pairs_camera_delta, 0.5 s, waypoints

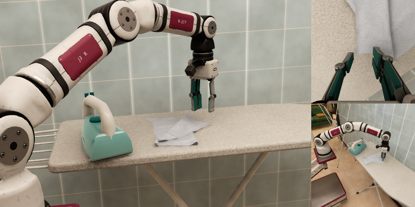R 154 5 1246, 5 96 28, -78 -14 61, 42. Camera 1302, -5 -96 -28

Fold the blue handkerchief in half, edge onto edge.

position x=+18 y=+45 z=+5 rotation rx=+0.1 ry=+6.6 rz=+2.0 grip=-15
